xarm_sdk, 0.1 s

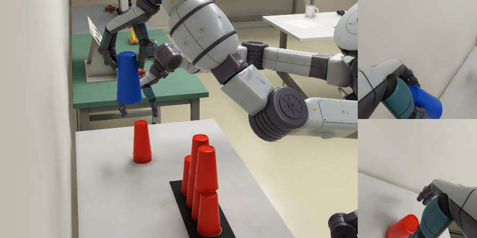R 960 -172 210, 1 0 -100, 100 -2 1, 102, tips 21 -4 154, 29 119 155, 6 119 155. L 908 301 558, 0 0 -100, -99 14 0, 51, tips 21 -20 153, 30 -91 154, 6 -91 154. Base. Camera 657 1653 964, 7 -92 -39, -100 -7 -2
right.set_servo_cartesian([960.3, -171.6, 209.7, 179.4, 0.0, 88.6])
right.set_gripper_position(730)
right.move_thumb(21.5, -3.9, 153.8)
right.move_index(29.4, 118.9, 154.7)
right.move_middle(5.7, 118.6, 155.0)
left.set_servo_cartesian([908.5, 301.3, 557.9, 179.9, -0.1, -98.0])
left.set_gripper_position(362)
left.move_thumb(21.0, -20.3, 153.4)
left.move_index(29.8, -91.4, 154.4)
left.move_middle(5.8, -91.2, 154.3)
base.move(0.0, 0.0, 0.0)

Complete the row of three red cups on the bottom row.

right.set_servo_cartesian([960.8, -172.5, 193.7, 179.4, -0.1, 88.1])
right.set_gripper_position(698)
right.move_thumb(21.5, -0.9, 153.8)
right.move_index(29.4, 113.9, 154.7)
right.move_middle(5.7, 114.6, 155.0)
left.set_servo_cartesian([908.5, 301.2, 558.0, 179.9, -0.1, -98.0])
left.set_gripper_position(257)
left.move_thumb(21.4, -26.1, 153.0)
left.move_index(29.7, -89.4, 154.1)
left.move_middle(5.8, -88.6, 153.6)
base.move(0.1, -0.2, 0.0)
